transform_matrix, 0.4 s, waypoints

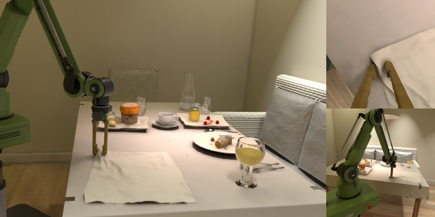R 151 -582 24, 0 0 -100, 52 -86 0, 19. Camera -790 -1472 499, 82 53 -22, 55 -83 6
matrix: 0.857 0.516 -0.004 0.151 0.516 -0.857 0.002 -0.582 -0.002 -0.003 -1.000 0.024; gripper: 0.019

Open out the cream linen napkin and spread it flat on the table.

matrix: 0.857 0.516 0.003 0.150 0.516 -0.857 -0.001 -0.579 0.002 0.003 -1.000 0.024; gripper: 0.009
